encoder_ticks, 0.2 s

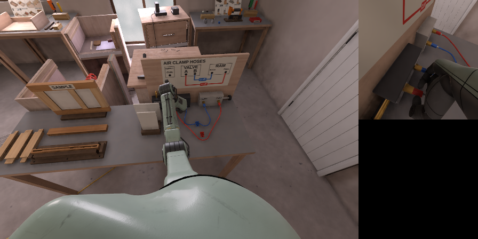R joints -37 37 68 -20 -92 99, 666 371 844, 7 41 -91, 51 -80 -32, 11, tips 22 33 129, 24 74 130, 8 53 79, -14 50 70. Torso joints 629. Base. Head 28 53. Camera 94 35 1601, 53 28 -80, 47 -88 0
1629,2464,2819,1820,1002,3176,11,22,33,129,24,74,130,8,53,79,-14,50,70,629,0,0,2048,2371,2654

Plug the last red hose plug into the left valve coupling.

1632,2463,2819,1824,1002,3175,13,22,36,128,23,81,130,8,53,86,-14,49,76,629,0,0,2048,2370,2654
